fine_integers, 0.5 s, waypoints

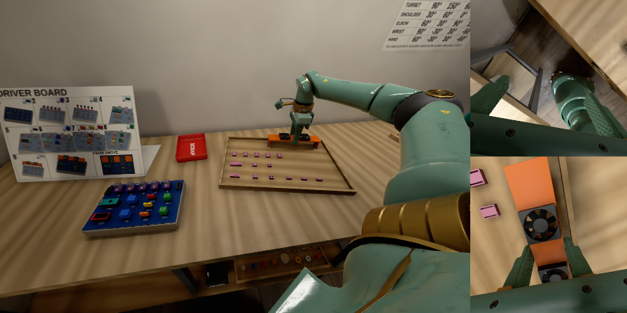R 469 -584 52, 0 0 -100, 75 -66 0, 43. L 452 359 237, 0 0 -100, 0 -100 0, 110. Base. Head -38 40. Camera 182 -52 413, 61 -47 -64, -61 -79 0
46933,-58421,5238,28583,12967,-38,4320,45153,35906,23665,31416,19,-11,11000,0,0,0,-6572,6965

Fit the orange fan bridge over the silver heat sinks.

46958,-58397,7124,28562,12970,-10,3314,45150,35930,23658,31414,19,-2,11000,7,9,0,-6568,6963
